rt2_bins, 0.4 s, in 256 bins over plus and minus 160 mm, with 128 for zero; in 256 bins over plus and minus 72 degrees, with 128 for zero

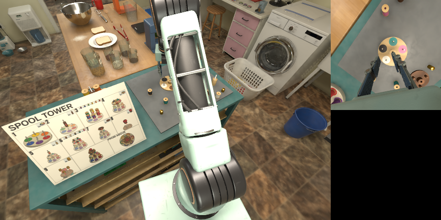R 652 -97 101, 17 -6 -98, -35 -94 0, 42. Base. Head -18 54. Camera -11 113 696, 56 -18 -81, -30 -95 0

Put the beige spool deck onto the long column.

0 125 107 111 128 128 127 178 128 128 128 128 128
